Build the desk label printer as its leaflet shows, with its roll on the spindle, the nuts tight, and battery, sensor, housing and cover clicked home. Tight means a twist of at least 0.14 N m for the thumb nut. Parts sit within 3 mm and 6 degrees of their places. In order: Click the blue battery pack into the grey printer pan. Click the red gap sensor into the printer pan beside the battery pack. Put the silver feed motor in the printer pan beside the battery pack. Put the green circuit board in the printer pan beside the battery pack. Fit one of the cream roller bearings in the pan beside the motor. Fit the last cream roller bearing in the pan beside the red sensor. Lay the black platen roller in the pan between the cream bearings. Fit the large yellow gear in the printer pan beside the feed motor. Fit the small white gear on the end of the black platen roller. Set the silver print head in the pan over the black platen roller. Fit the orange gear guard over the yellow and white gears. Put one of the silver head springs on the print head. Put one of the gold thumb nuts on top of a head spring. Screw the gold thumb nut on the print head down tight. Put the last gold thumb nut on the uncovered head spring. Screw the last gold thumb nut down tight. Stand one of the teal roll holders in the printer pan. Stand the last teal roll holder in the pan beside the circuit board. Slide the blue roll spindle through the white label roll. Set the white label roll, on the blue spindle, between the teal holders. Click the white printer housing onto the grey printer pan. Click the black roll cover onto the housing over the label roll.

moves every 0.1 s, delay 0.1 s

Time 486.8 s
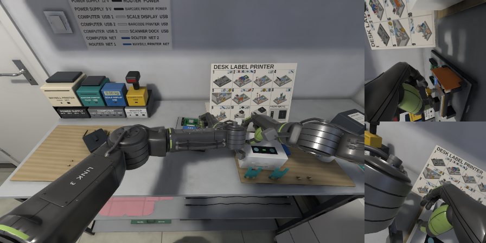C544 R557601340473593523492474596029t515525625i523569625m506569625r490540566l478539559e631553256 L517619361429562532459500409014t515474624i515432626m507457574r490460566l478461560e468576307 E500543

Lt500495500i500506500
Lt499500500i501506500
Lt500501500i501506500
Lt500498499i500502499
Lt501485496i501512495m500500498r500500498l500500499
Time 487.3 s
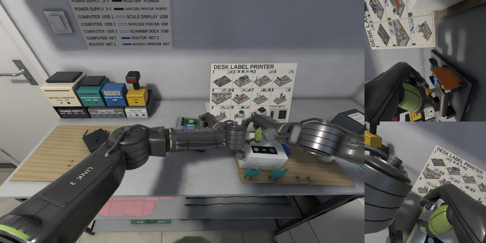C544 R557601340473593523492474596029t515525625i523569625m506569625r490540566l478539559e631553256 L517618361429562532459500409008t515472625i516439626m507457574r490460566l479461560e468576307 E500543

Lt503473491i504523490m500500497r500500497l500500497
L500498498500502500500t504466486i506530485m500500497
L500498497500506500500t504468486m500500497r500500497l501500497
L500498497501511500500t504468486m500500497r500500497l501499498
L500498497501513500500m500500497l501499498e482505503
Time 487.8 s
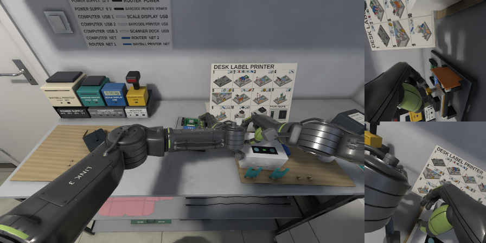C544 R557601340473593523492474596029t515525625i523569625m506569625r490540566l478539559e632553256 L517619361430562535455500410004t515468624i516441625m507457571r491460563l479461557e466576308 E500543

L500498497500512500500m500500497r500500497l500500498e483509501
L500498497500511500500
L501498497500510500500i506530485m500500497r499500497l500500498
L501498498500510500500
L501498497500510499500t503470487m500500497r500499498l500499498
